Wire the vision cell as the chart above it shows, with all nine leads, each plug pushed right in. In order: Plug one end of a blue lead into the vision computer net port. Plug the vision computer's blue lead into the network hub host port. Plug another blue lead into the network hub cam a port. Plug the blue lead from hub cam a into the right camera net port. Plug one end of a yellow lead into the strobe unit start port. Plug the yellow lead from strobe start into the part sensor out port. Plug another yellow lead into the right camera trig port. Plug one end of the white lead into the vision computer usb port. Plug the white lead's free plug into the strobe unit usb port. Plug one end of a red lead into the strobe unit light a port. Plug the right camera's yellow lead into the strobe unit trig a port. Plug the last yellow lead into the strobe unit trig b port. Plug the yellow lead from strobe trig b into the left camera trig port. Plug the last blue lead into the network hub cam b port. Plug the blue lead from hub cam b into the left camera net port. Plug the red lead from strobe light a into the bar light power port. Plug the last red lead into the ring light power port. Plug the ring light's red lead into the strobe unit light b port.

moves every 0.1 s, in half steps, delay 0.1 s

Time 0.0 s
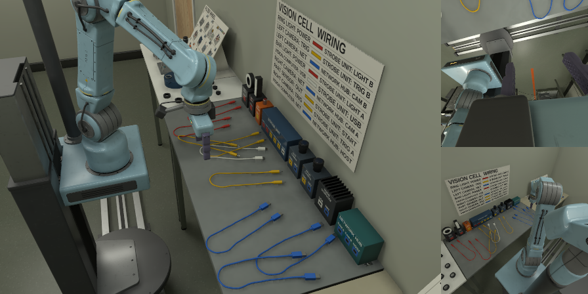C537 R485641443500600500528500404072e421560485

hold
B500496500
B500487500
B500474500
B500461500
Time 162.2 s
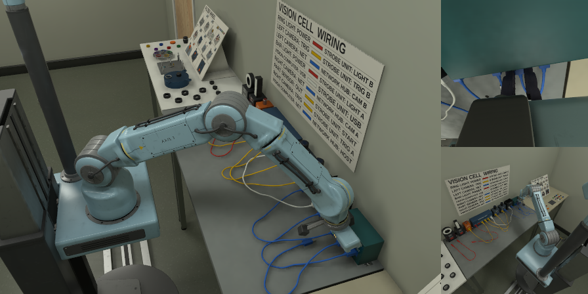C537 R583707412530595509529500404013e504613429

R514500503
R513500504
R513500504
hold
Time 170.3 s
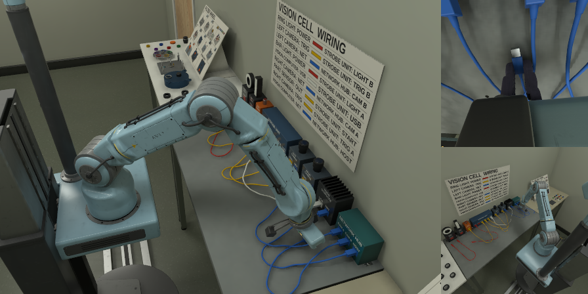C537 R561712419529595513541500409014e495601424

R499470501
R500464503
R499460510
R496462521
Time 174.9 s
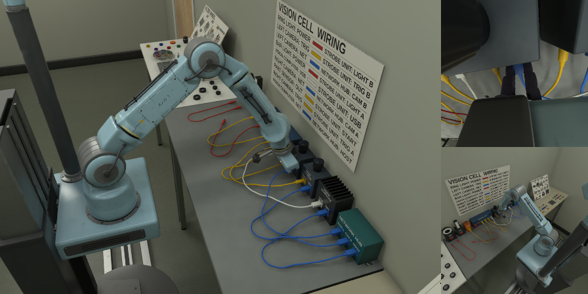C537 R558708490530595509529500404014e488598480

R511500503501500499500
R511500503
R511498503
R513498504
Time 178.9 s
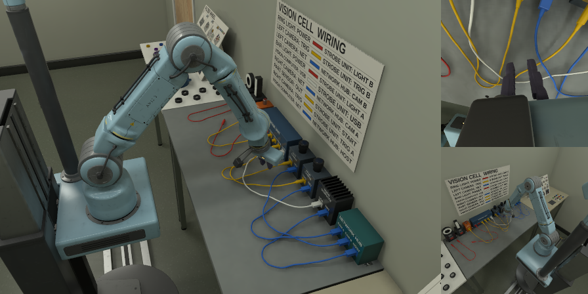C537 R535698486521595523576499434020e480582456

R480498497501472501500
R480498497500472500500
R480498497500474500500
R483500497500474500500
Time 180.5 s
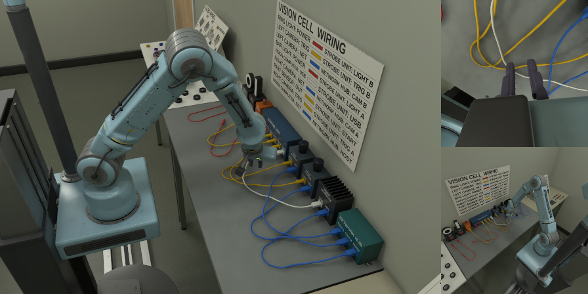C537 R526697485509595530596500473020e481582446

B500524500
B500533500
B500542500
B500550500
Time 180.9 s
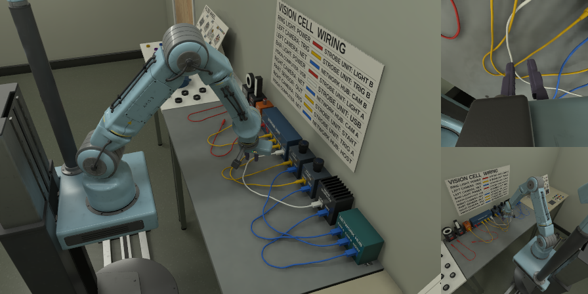C537 R522697498509595530596500473020e477582459

B500556500
B500559500
B500563500
B500566500
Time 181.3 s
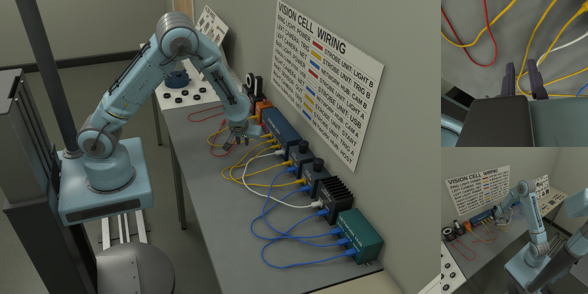C537 R515697519509595530596500473020e472582477

B500565500
B500565500
B499562500
B499558500
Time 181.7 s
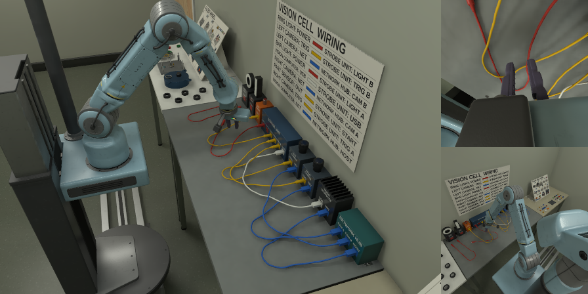C537 R506698550509595530596500473020e461582511

B501551500
B500546500
B499539500
B500529500
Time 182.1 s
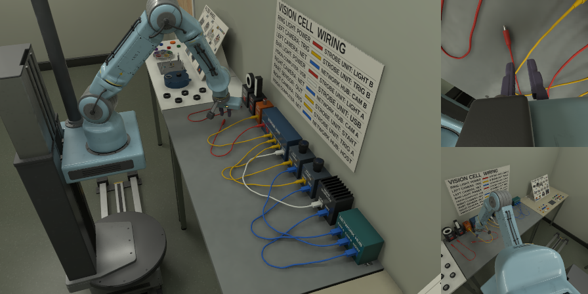C537 R500697570509595530596500473020e455582531

B500519500
B500509500
hold
hold
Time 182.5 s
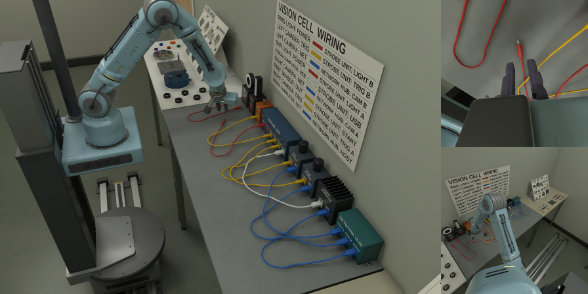C537 R498697575509595530596500473020e454582536

hold
hold
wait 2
R500502500
R499504501
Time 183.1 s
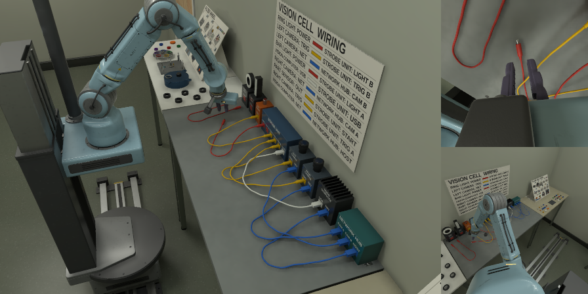C537 R499697575509595530596500473020e454582536

R500508503
R503512503
R503518503
R500522503
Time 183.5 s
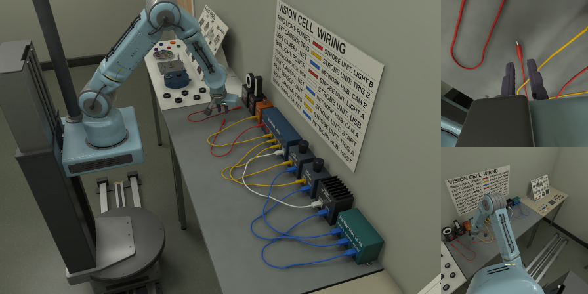C537 R499700575509595530596500473020e455583536

R500522503
R501522504
R501524504
R501526504
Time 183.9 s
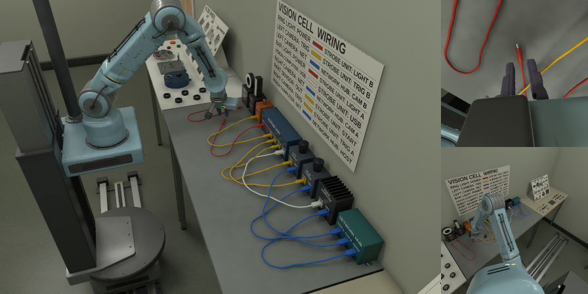C537 R499705576508595530596500473020e460587536

R501524504
R501524504
R503522503
R501520501
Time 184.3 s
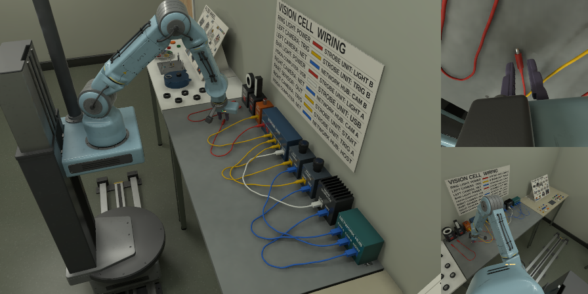C537 R499710577509595530596500473020e462590537

R501518501
R500516500
R499510499
R500506497
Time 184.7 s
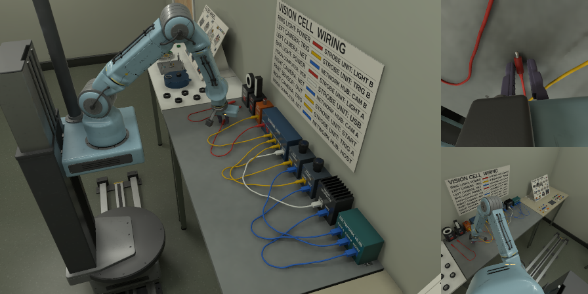C537 R499714577508595530596500473020e465593537

hold
hold
R500500500500500500480
hold
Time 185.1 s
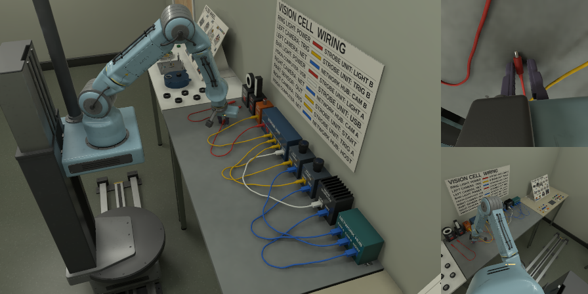C537 R499714577509595530596500473020e466594536

hold
hold
hold
hold
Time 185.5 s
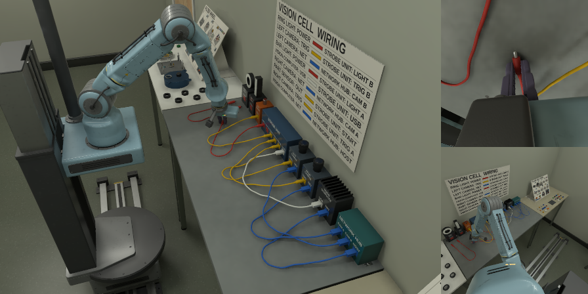C537 R499714577509595530596500473010e466594536

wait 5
R501500499
hold
hold
hold
R500496500
R501492501
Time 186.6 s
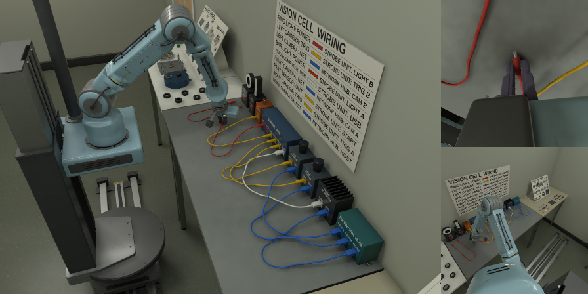C537 R500714576509595530596500473010e466594536

R501486504
R503480506
R507480510499504501500
R513484513500510500500
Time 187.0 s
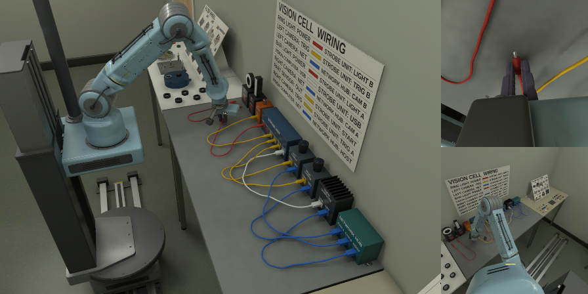C537 R500711577509595530596500473010e464592537

R513490513500518500500
R511494509500524500500
R515498510499528499500
R518500513499528499500
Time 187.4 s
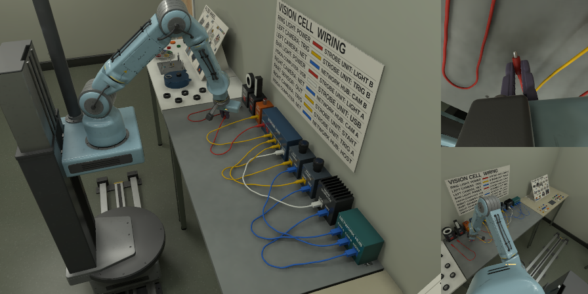C537 R503709579512595529592500461010e462590541

R518498513500528500500
R518498513500528500500
R517498514500528500500
R517498514500528500500
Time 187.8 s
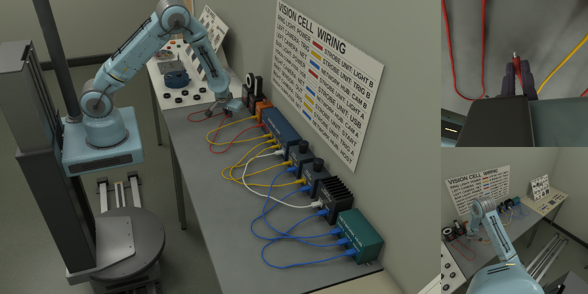C537 R507708583519595525580500440010e461590551

R518498513500528500500
R520500514499528499500
R518500516499528499500
R517496514500528500500
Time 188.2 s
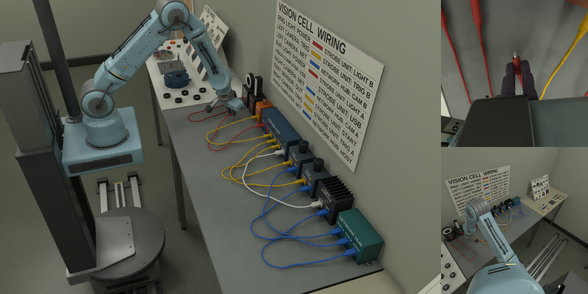C537 R511708586524595520565500424010e459591560

R515496513500528500500
R517498514501528499500
R518498513501528499500
R517498509500528500500
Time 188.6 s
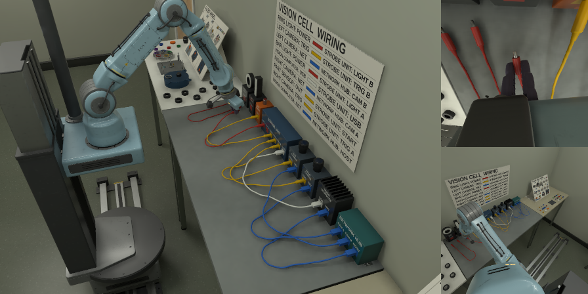C537 R515708589528595515547500412010e456592569

R514498509500528500500
R514500509499526499500
R520500511499516499500
R528500517
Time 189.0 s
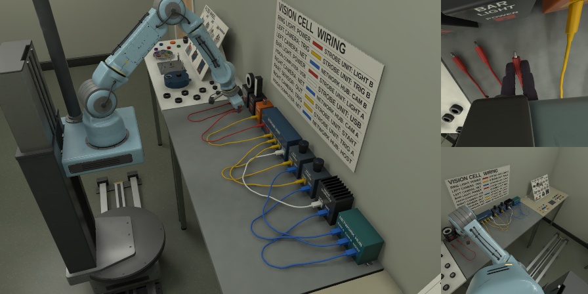C537 R518707590530595510531500405010e454594577

R528502514
R524502510
R516500507
R510500501
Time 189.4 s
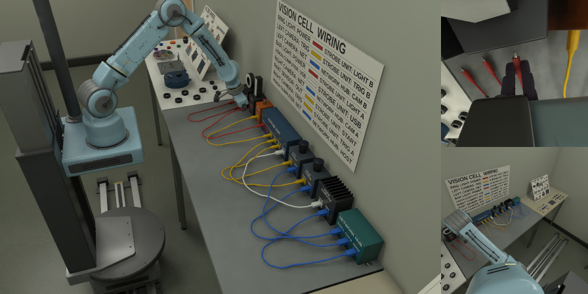C537 R523708593531595509529500404010e455598581

R504500501
hold
R500500500
hold
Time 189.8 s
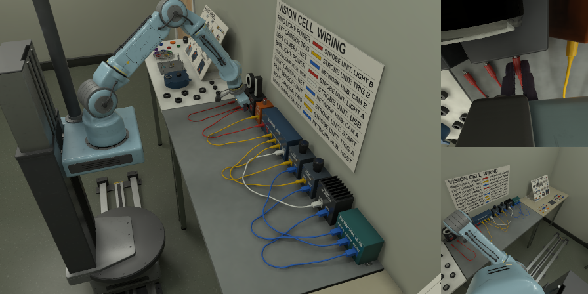C537 R525708594531595509529500404010e455598582

hold
hold
R501500501500500503500e499504507
hold
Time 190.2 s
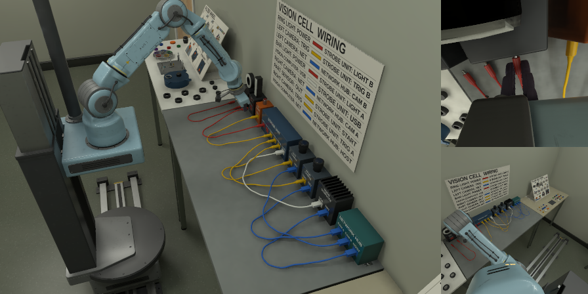C537 R525708593530595509529500404010e455599582

R503500503
R504500501
R506500503
R506500503
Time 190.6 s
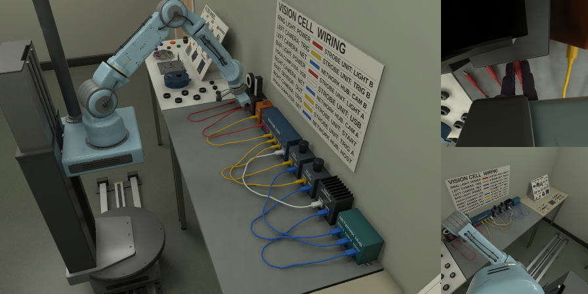C537 R526708594530595509529500404010e455599583

R507500501
R507502501
R508500503
R510500501
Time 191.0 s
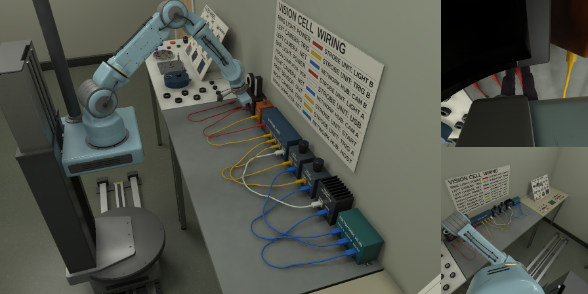C537 R527708594530595509528500404010e456600583

R511502503
R511502503
R513502504
R514500503
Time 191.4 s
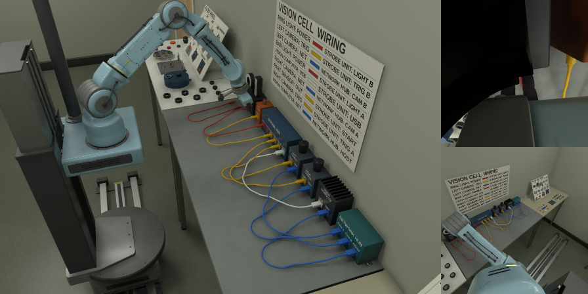C537 R528708595529595509528500404010e456601583

R511500503
R510500501
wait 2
R507500501
R504500501
R501500499
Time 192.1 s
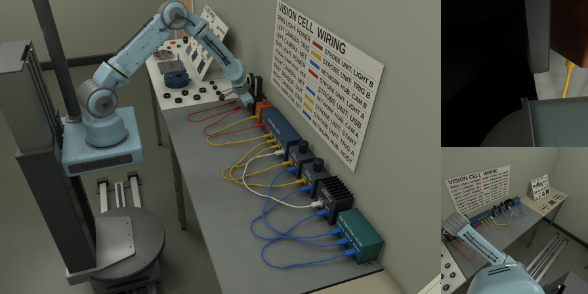C537 R528708595529595509528500404010e456602584

R499500499
hold
hold
R500500500501500501515
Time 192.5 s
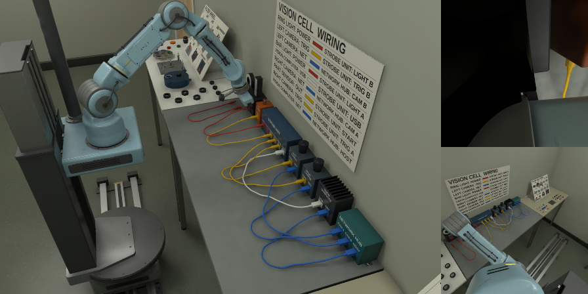C537 R528708595530595509529500404010e456601583

R500500500501500501507
R500500500
R500500503
hold
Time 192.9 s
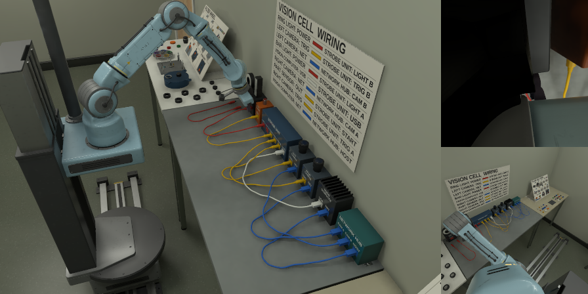C537 R528708595529595510529501404017e456601583

hold
hold
R499498499
R496492499
R493484499
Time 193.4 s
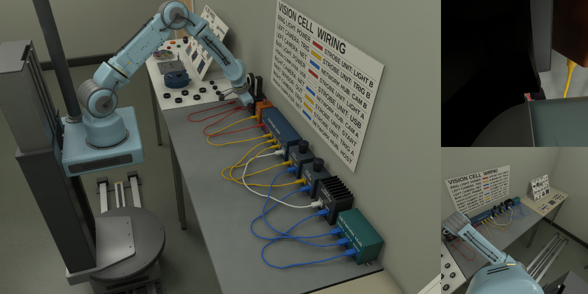C537 R528707595529595510529501404017e456601583

R489478500
R483478508500496500500
R479482521500492500504
R472490534500490500500
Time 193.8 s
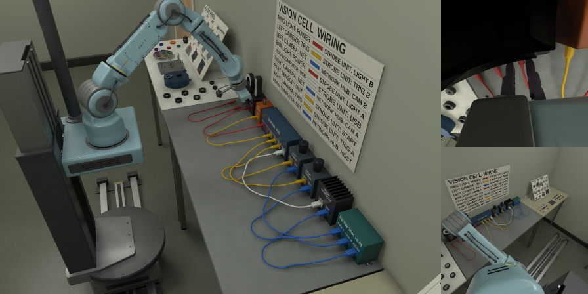C537 R525703596529595510531501405017e453597583

R469498542500488500500
R469502545499486501500
R470504546499484501500
R470506546500484500500
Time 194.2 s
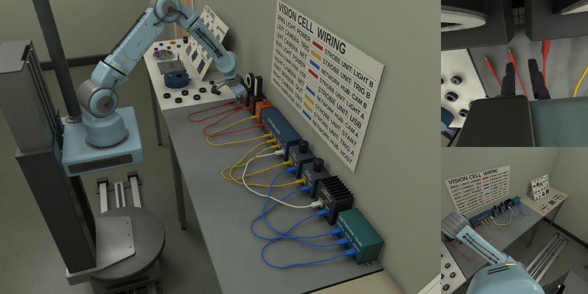C537 R518703607527595513541500409021e449595586

R470508546500486500500
R473512541500490500503
R476516535
R481516527
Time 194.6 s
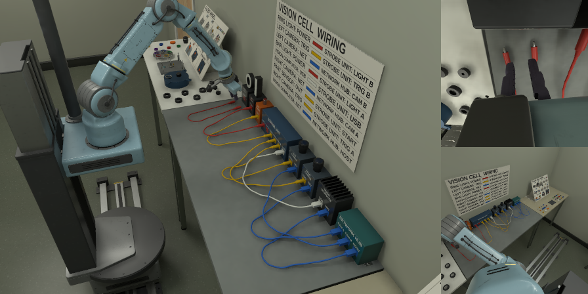C537 R513705615527595515548500412024e447596589

R486514520500500500496
R490510513
R493508507
hold
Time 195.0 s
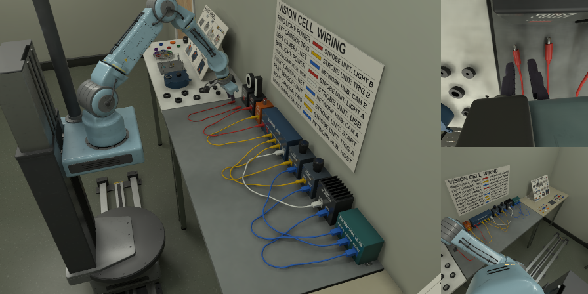C537 R510707619527595515548500412020e445597592

hold
hold
R501502501
R501504504
R501508504
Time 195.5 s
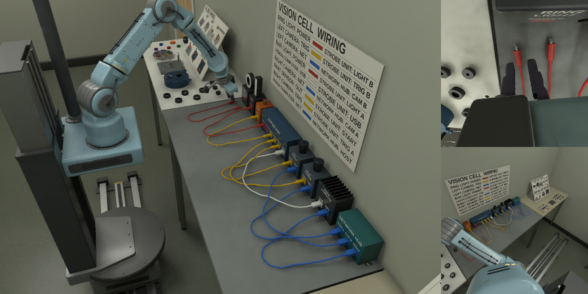C537 R510708619526595515548500412020e445598593

R503512503
R504516501
R504518501
R501518501
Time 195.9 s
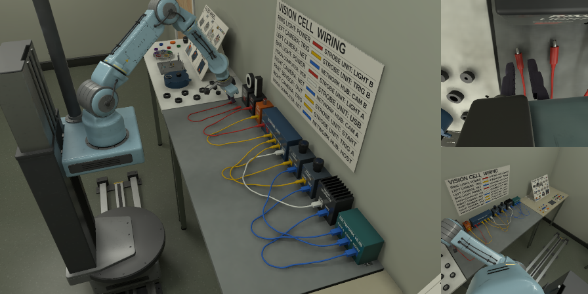C537 R510711620526595515548500412020e447600594

R501516501
R501510501
R500506500
hold
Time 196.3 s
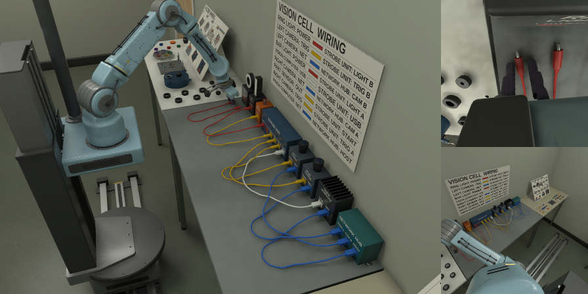C537 R511714620526595515548500412020e448602594

hold
R500500500500500500480
hold
hold
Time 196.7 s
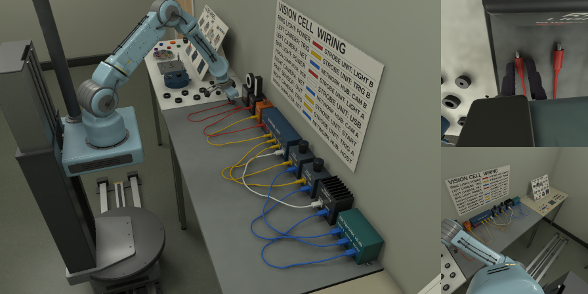C537 R511714620526595515548500412012e448602594

hold
hold
hold
hold
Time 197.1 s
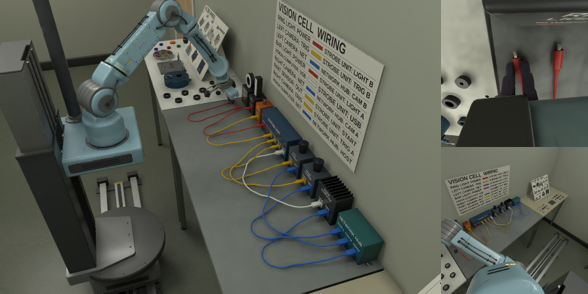C537 R510714620526595515548500412010e448602594

hold
R500498500
R500494500
R501488499e490494504
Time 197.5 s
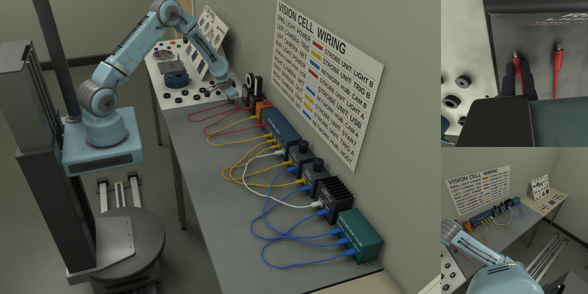C537 R511713620526595515548500412010e448602594

R503484497500502500500
R506480492500506500500
R510480487500510500500
R513484485500518500500
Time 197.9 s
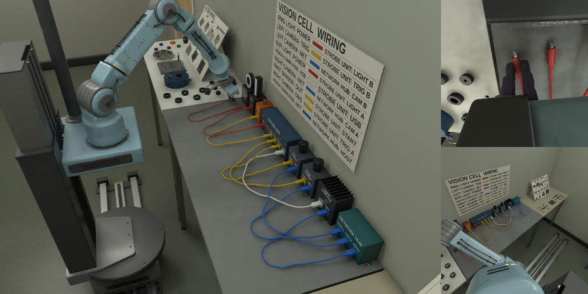C537 R511710619527595514545500411010e446601594

R517490483500522500500
R518492485499520501500
R518494487499516501500
R518498493500510500500
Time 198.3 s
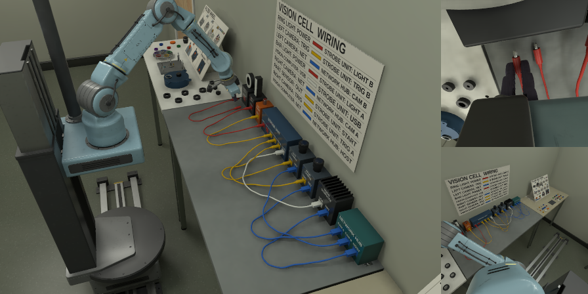C537 R515708615528596510532500405010e445601596

R518500499
R514500500
R507500501
R504500501
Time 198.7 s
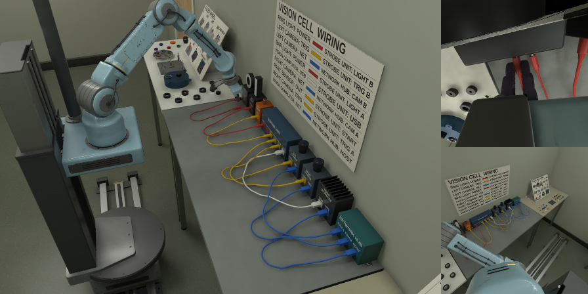C537 R518707615528595509529500404010e446603597

hold
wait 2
R503498500
R507498499
R507500499
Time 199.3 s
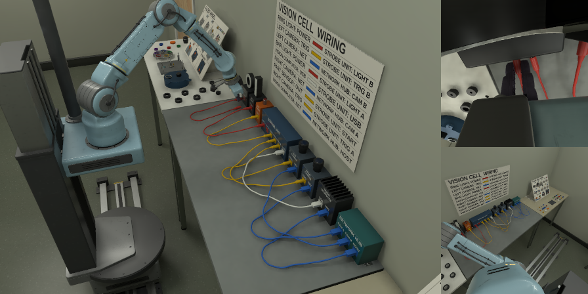C537 R519707615529595509529500404010e446603597

R506502500
R506500503
R507500501499502499500
R508500503
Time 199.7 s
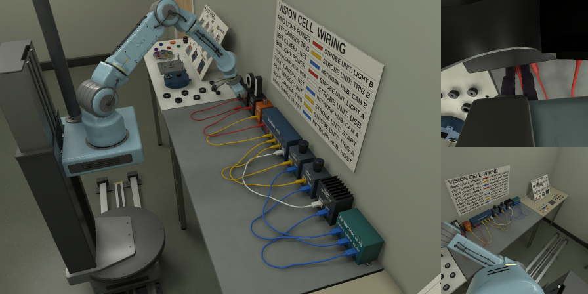C537 R520707615528596509529500404010e446604598

R511500503
R513500501
R513500501
R514500503
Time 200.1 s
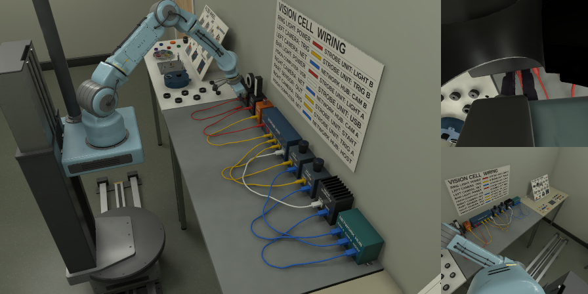C537 R521707616528596508528500404010e447605598

R514500503
R511500503
R510500501
hold
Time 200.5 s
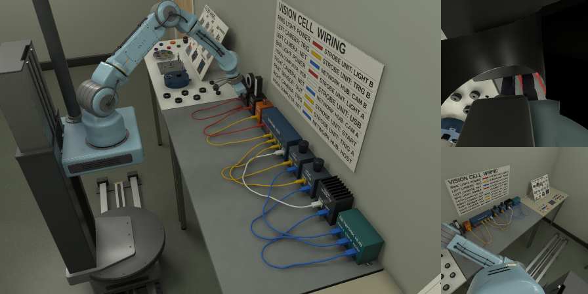C537 R522707616528596508528500404010e447606598

hold
R507500501
R503500500
R500500500
R497500497
R496500499
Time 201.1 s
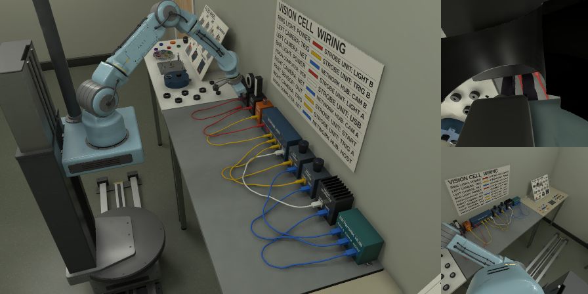C537 R522707616529595508528500404010e447605598

hold
hold
R497500500499500501514
R497500500499500501507
hold
